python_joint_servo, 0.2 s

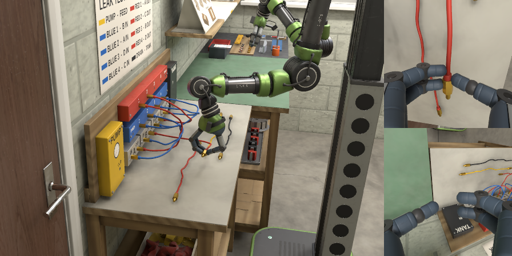R joints 44 -13 138 -2 -101 -136, 328 -379 1145, 23 38 -90, -16 92 35, 25, tips 0 -22 130, 12 20 131, -12 20 130. L joints 20 0 90 -18 -114 -32, 412 365 932, 18 1 -98, -97 16 -18, 7, tips 0 12 128, 12 -10 130, -12 -13 130. Torso joints 836. Base. Camera 191 1701 1614, 18 -90 -40, -98 -20 2
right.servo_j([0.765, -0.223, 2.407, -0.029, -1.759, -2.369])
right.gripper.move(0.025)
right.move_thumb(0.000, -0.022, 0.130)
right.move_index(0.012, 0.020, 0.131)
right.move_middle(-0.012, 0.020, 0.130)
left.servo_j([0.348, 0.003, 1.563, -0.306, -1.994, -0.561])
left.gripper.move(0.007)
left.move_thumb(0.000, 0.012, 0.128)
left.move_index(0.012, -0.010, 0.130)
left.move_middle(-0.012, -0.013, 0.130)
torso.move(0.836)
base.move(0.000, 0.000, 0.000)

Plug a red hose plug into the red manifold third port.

right.servo_j([0.762, -0.222, 2.405, -0.030, -1.759, -2.367])
right.move_thumb(0.000, -0.022, 0.129)
right.move_index(0.012, 0.021, 0.130)
right.move_middle(-0.012, 0.021, 0.130)
left.servo_j([0.198, -0.138, 1.767, -0.269, -1.989, -0.537])
left.gripper.move(0.000)
left.move_thumb(0.000, 0.000, 0.121)
left.move_index(0.012, 0.000, 0.125)
left.move_middle(-0.012, -0.002, 0.125)
